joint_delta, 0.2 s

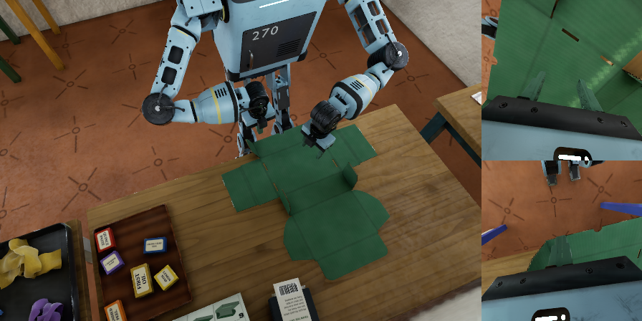R joints 67 44 -89 131 55 -84 85, 277 -136 53, 0 9 -100, -3 100 9, 0. L joints 74 14 -83 88 63 -88 3, 426 12 49, -1 -2 -100, 94 33 -2, 62. Torso joints 494. Base. Camera 869 -406 999, -46 14 -88, 35 94 -3

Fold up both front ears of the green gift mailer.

R501521496522500481503500 L510484482467504519368524 B500500500
